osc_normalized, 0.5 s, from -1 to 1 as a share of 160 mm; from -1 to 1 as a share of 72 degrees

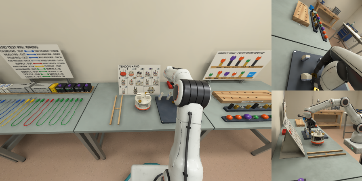R 632 -224 26, 0 0 -100, -47 -88 0, 3, tips 21 48 176, 23 83 177, 9 62 100, -14 57 89, -29 56 80. Base. Camera 28 157 620, 78 1 -62, 1 -100 0

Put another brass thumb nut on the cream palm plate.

[0.006, 0.003, 0.078, 0.000, 0.000, 0.000, 1.00, 0.001, 0.009, 0.001, -0.001, -0.009, 0.001, 0.001, 0.001, -0.037, -0.001, 0.008, -0.039, -0.006, 0.010, -0.028, 0.000, 0.000, 0.000]
